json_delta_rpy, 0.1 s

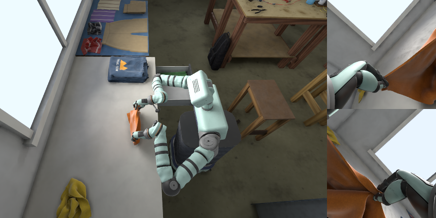R 544 -93 952, 49 0 -87, 87 1 49, 2, tips 12 28 105, 18 41 105, 2 43 107. L 544 133 952, 28 0 -96, -96 -1 -28, 0, tips 10 -38 103, 17 -34 102, 2 -41 107. Base. Camera 456 526 1932, -9 -53 -85, -100 7 6

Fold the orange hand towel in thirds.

{"right": {"position": {"x": -0.3, "y": -0.3, "z": 11.0}, "rotation": {"roll": 0.0, "pitch": 0.9, "yaw": 0.0}, "grip": 0.00}, "left": {"position": {"x": -1.1, "y": 0.3, "z": 11.3}, "rotation": {"roll": -0.1, "pitch": -0.7, "yaw": 0.1}, "grip": 0.01}}
